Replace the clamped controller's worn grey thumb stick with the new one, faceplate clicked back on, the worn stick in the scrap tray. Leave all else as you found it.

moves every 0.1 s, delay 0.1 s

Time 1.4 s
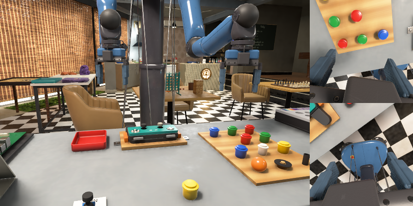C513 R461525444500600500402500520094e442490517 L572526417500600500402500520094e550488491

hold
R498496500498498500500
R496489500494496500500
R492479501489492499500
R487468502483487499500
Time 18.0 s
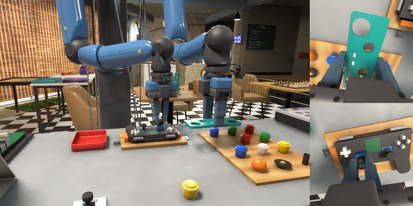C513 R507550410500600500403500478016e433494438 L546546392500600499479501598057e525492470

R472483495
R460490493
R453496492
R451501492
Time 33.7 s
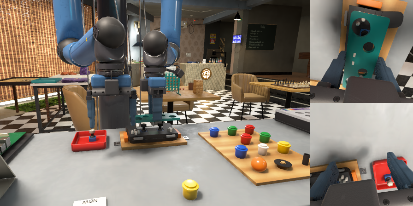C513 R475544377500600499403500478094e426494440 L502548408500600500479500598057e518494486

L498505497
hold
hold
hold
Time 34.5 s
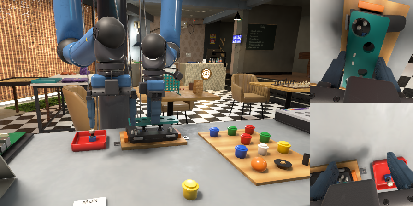C513 R475544377500600499403500478094e426494440 L502550407500600500479500598057e518494485

L499506498
L499505499
L500505500
L500505500
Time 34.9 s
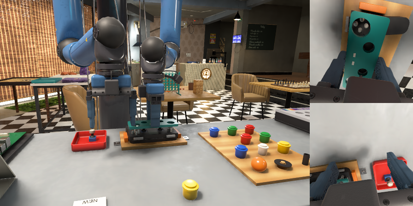C513 R475544377500600499403500478094e425494440 L501552406500600500479500598057e518494484

hold
hold
hold
L501504500
L501508500
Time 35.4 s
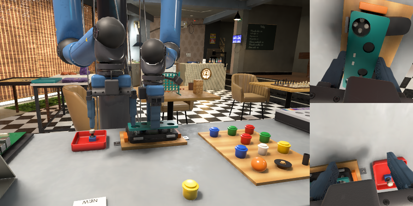C513 R475544377500600499403500478094e426494440 L501553406500600500479500598057e518494484

L500509500
L500508500
L500508500
L501507500
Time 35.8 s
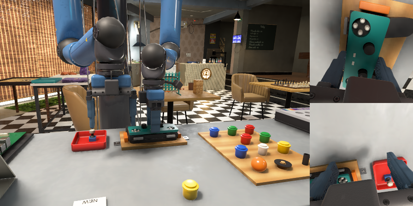C513 R475544377500600499403500478094e425494440 L501557406500600500479500598057e518494484

L501507500
hold
hold
L501503500
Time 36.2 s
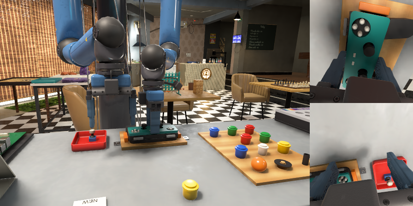C513 R475544378500600498403500478094e425494440 L501557406500600499479501598057e518494484

L501500500
hold
hold
R500499500
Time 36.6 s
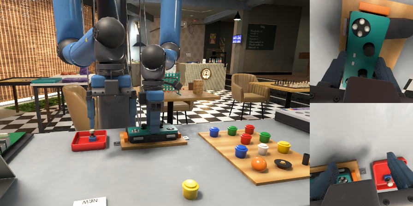C513 R475544377500600499403500478094e425495440 L501557406500600499479501598057e518494485

hold
L501500500500500500518
hold
hold
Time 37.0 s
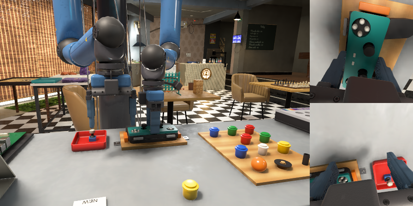C513 R475544377500600499403500478094e425494440 L501557406500600499479501598057e518494485

hold
hold
hold
L500498500
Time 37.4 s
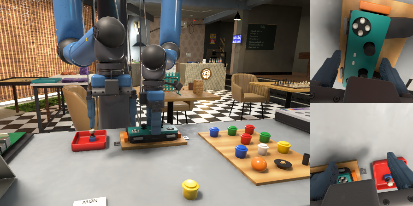C513 R475544377500600499403500478094e426494440 L502558406500600499479501598075e518494485

L500494500
L500489500500500500519
L500481500
L503474500
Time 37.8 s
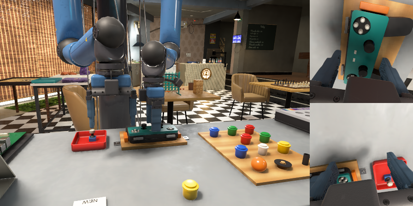C513 R475544377500600499403500478094e426494440 L502554406500600499479501598075e518494485

L516471502
L529474504
L534484507
L533494508
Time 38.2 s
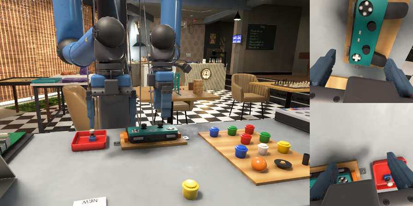C513 R475544377500600499403500478094e425494440 L510542407500600499479501598094e519494486

L525498507
L516499504
L507500502
hold
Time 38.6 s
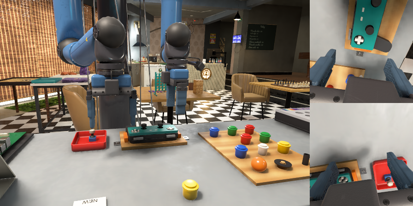C513 R475544377500600499403500478094e426494440 L520541410499600499479501598094e520494489

hold
hold
hold
hold
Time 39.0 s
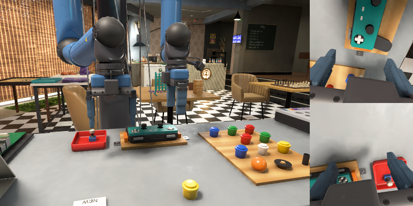C513 R475544377500600499403500478094e425494440 L520542410500600499479500598094e520494489

hold
hold
hold
hold
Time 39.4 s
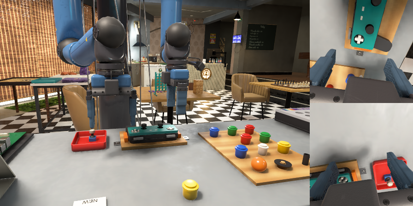C513 R475544377500600499403500478094e426494440 L520542410500600499479500598094e520494489

hold
hold
hold
hold
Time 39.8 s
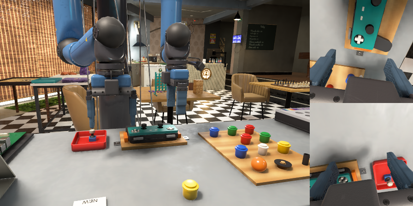C513 R475544377500600499403500478094e426494440 L520542410500600499479500598094e520494489

done
